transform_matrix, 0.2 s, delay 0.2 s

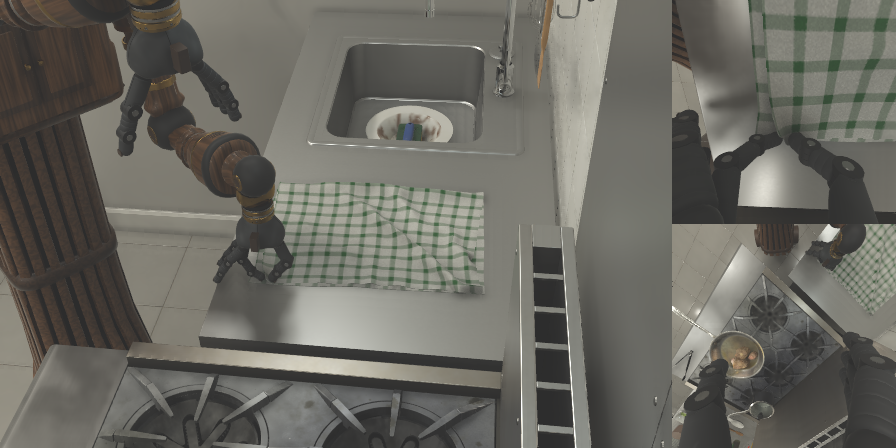R 666 29 583, 0 0 -100, 0 100 0, 126, tips 0 -75 145, 23 74 147, 0 74 147, -23 74 147. L 458 241 31, 4 -3 -100, 71 70 0, 6, tips 0 14 143, 23 -95 136, 0 -9 143, -23 -91 138. Camera 1598 -367 1225, -63 43 -64, 59 80 -4
right matrix: -1.000 -0.001 -0.001 0.666 -0.001 1.000 0.000 0.029 0.001 0.000 -1.000 0.583; gripper: 0.126; thumb: 0.000 -0.075 0.145; index: 0.023 0.074 0.147; middle: 0.000 0.074 0.147; ring: -0.023 0.074 0.147
left matrix: -0.703 0.711 0.038 0.458 0.710 0.704 -0.032 0.241 -0.050 0.005 -0.999 0.031; gripper: 0.006; thumb: 0.000 0.014 0.143; index: 0.023 -0.095 0.136; middle: 0.000 -0.009 0.143; ring: -0.023 -0.091 0.138

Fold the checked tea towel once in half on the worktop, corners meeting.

left matrix: -0.703 0.711 0.036 0.459 0.710 0.703 -0.035 0.242 -0.050 0.001 -0.999 0.030; gripper: 0.000; thumb: 0.000 0.006 0.140; index: 0.023 -0.090 0.139; middle: 0.000 0.000 0.139; ring: -0.023 -0.089 0.140
